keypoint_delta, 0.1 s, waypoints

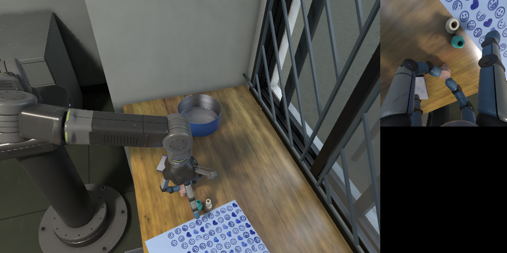R -21 749 450, 4 100 0, -91 4 -42, 17, tips 0 -17 132, 101 0 140, 0 16 132, -101 0 140. Camera 1540, 0 73 69, 100 0 0

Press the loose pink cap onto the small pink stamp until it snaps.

R495506494497498506523499519t500502498i503500497m500497498r497500498
